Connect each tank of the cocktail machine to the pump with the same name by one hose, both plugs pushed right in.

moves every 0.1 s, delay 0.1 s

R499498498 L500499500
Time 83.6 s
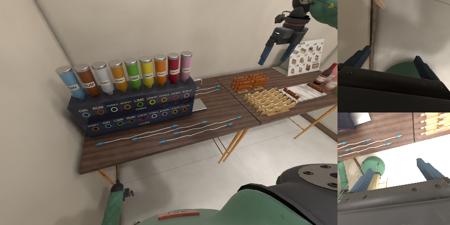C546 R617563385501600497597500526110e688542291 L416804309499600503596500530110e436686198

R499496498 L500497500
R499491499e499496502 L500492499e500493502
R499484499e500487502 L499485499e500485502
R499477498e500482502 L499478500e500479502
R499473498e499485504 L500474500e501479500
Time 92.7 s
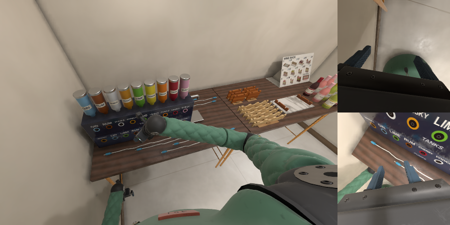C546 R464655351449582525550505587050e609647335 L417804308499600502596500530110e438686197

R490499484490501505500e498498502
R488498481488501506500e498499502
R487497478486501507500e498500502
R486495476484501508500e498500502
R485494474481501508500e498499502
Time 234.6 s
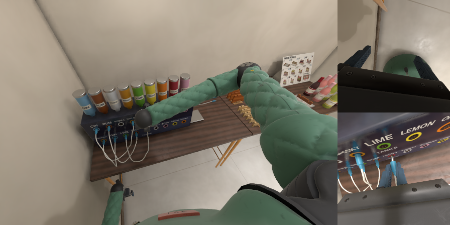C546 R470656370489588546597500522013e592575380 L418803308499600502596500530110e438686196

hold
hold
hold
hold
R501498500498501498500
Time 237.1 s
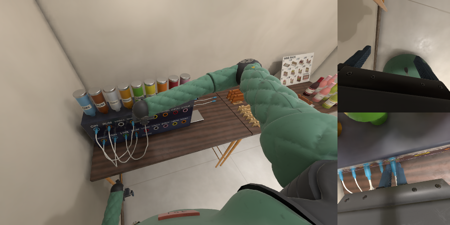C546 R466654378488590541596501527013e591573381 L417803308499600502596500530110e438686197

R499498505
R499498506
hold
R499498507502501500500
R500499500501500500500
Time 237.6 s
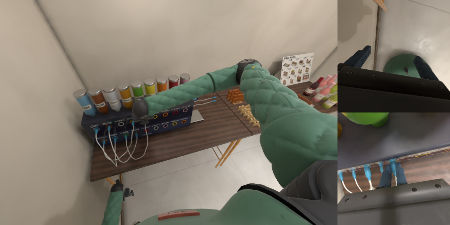C546 R466654378488591541596501527013e591573382 L417803309499600502596500530110e438686197

hold
hold
R500498500
hold
hold
R501498499501501500500
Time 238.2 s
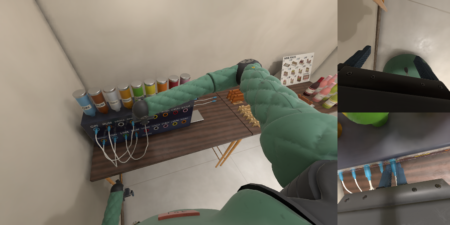C546 R466654378488590541596501527013e591573381 L418803308499600502596500530110e438686197

R501498498
hold
hold
hold
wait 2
R501498499501500500515
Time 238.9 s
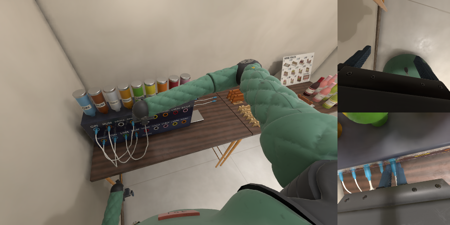C546 R466654377488590542596501526013e592573381 L418803308499600502596500530110e438686196

R501498500501500500513
hold
hold
hold
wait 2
R500487495
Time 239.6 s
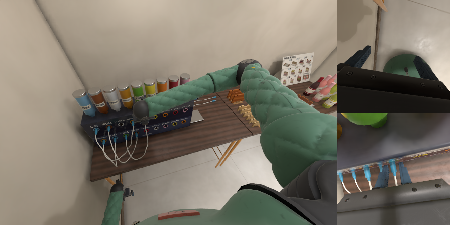C546 R466654378488590542596500526026e592573381 L418803308499600502596500530110e438686196

R502475490
R504468484e502483502
R507470480
R514475478
R523482478500501500500
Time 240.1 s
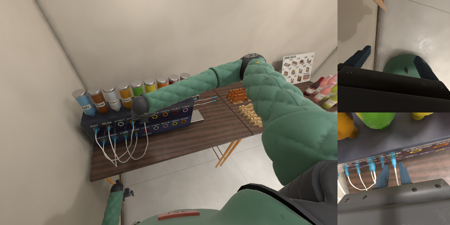C546 R468643372488590543596500526026e593567381 L418802308499600502596500530110e438686196

R534488478e530494492
R541491480
R538494484
R529498488500500500500
R515499493
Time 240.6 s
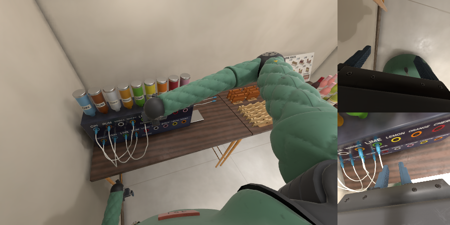C546 R485637362488590543597501526026e609564376 L417803308499600502596500530110e438686196

hold
hold
hold
hold
B501495500
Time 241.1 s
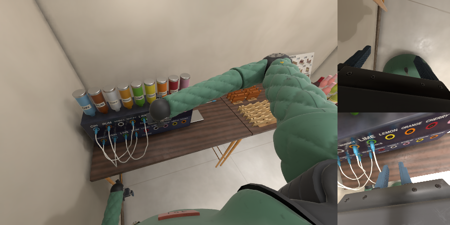C546 R489637360488590543597501526026e613564375 L417803308499600502596500530110e438686196

B502487500
B504478500
R503500501 B506469500
B508461500
B509454500
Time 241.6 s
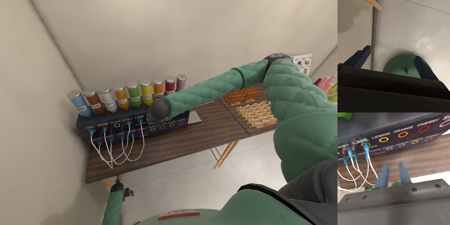C546 R490637361488590543597500526026e615564376 L419803309499600503596500530110e439686198

B510450500
B510446500
B510444500
B510445500
B510446500
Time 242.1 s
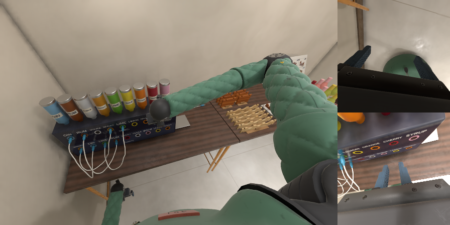C546 R489637360488590543597501526026e613564375 L417803308499600502596501530110e438686196

B510450500
B509455500
B507461500
B506469500
B504478500
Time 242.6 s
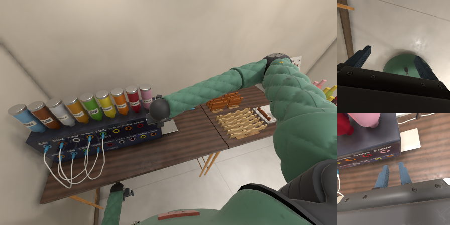C546 R488637360488590543597501526026e611564374 L416803307499600502596501530110e436686196

B502488500
hold
hold
hold
hold
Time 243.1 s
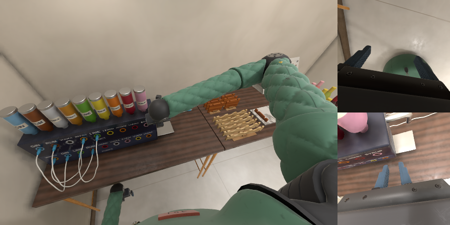C546 R488637360488590543597501526026e611564375 L417803308499600502596500530110e437686196

hold
R513499505500498500500
R524499510500497500500 L499499499
R535499516500495500500e547491477
R540498520500494500500
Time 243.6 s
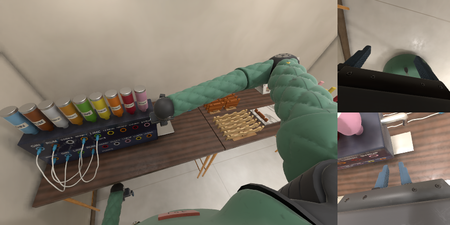C546 R494637363487590542596501528026e620564371 L417803308499600502596500530110e438686196

R541498524500494500500
R539499526500494500500e548491468
R536500527500493500500 Le500502504
R536500529500493500500
R533499529501494500500
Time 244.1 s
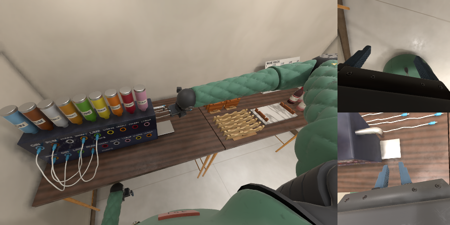C546 R515636376482590540592501539026e646557355 L417802308499600502596501530110e437686196

R529502528501494500500
R524500528500494500500
R521499528500493500500
R519501530500491500500
R517503531500488500500e508495492
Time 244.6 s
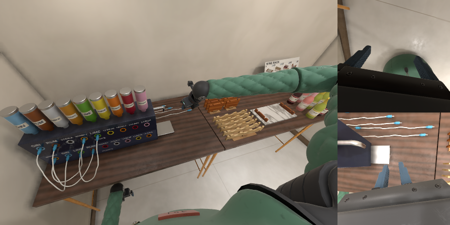C546 R531638392477590538587501550026e659556342 L416803308499600502596501530110e437686197

R514506533501487500500
R511509537501487500500
R508512541500487500500
R505514543500488500500e485500516
R503516546500488500500
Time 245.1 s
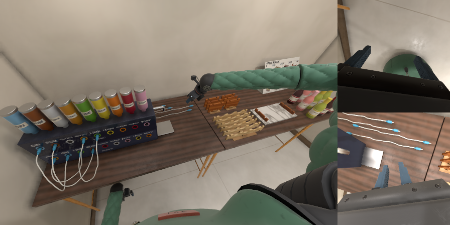C546 R539642413468589532573501569026e660555341 L416802308499600502596501530110e437686196

R501516544501488500500 L500499500
R499514534501490500500
R499508523501493500500e484504515
R500503511
hold
